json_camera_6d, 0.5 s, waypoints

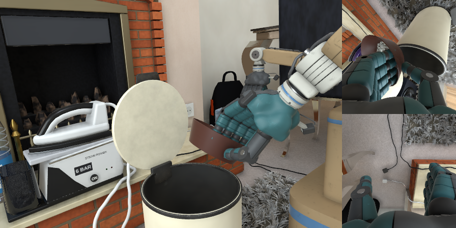R 483 -58 1351, 7 97 23, -80 19 -57, 156, tips 0 -96 181, 43 93 184, 14 93 184, -14 93 184, -43 93 184. L 150 81 610, -51 63 58, -5 65 -75, 11, tips 0 19 178, 43 -18 183, 14 -18 183, -14 -18 183, -43 -18 183. Camera 443, -7 -97 -23
{"right": {"position": [0.483, -0.058, 1.351], "rotation": [0.598, 0.140, -0.789, -0.798, 0.193, -0.571], "gripper": 0.156, "thumb": [0.000, -0.096, 0.181], "index": [0.043, 0.093, 0.184], "middle": [0.014, 0.093, 0.184], "ring": [-0.014, 0.093, 0.184], "little": [-0.043, 0.093, 0.184]}, "left": {"position": [0.150, 0.081, 0.610], "rotation": [0.857, 0.418, 0.301, -0.054, 0.654, -0.755], "gripper": 0.011, "thumb": [0.000, 0.019, 0.178], "index": [0.043, -0.018, 0.183], "middle": [0.014, -0.018, 0.183], "ring": [-0.014, -0.018, 0.183], "little": [-0.043, -0.018, 0.183]}}

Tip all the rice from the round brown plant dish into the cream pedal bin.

{"right": {"position": [0.483, -0.058, 1.351], "rotation": [0.598, 0.140, -0.789, -0.798, 0.193, -0.571], "gripper": 0.156, "thumb": [0.000, -0.096, 0.181], "index": [0.043, 0.093, 0.184], "middle": [0.014, 0.093, 0.184], "ring": [-0.014, 0.093, 0.184], "little": [-0.043, 0.093, 0.184]}, "left": {"position": [0.045, 0.079, 0.514], "rotation": [0.667, 0.727, 0.164, -0.104, 0.309, -0.945], "gripper": 0.000, "thumb": [0.000, -0.003, 0.168], "index": [0.043, -0.006, 0.178], "middle": [0.014, -0.008, 0.179], "ring": [-0.014, -0.008, 0.179], "little": [-0.043, -0.007, 0.178]}}
